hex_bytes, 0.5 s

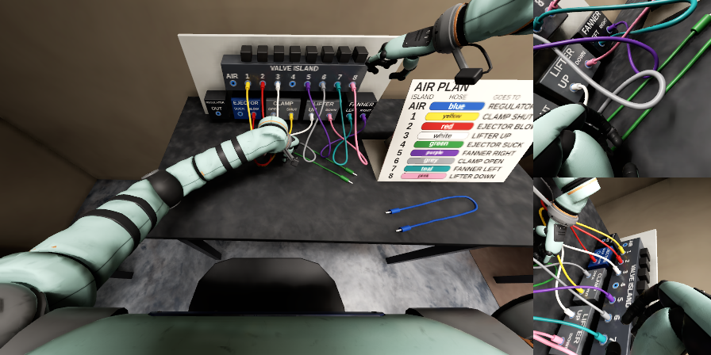R 271 229 423, 15 89 43, -90 -5 43, 14, tips 14 21 90, 14 57 91, 6 37 62. L 80 497 392, 0 100 0, -59 0 -81, 12, tips 14 -22 91, 14 -57 92, 5 -36 62. Base. Head 0 52. Camera 522, 0 85 53, 100 0 0

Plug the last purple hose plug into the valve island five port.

800800800800800800D338008008008008008008008008007FD7FA8677F7804801D99800800800800800800800800800800800800800800
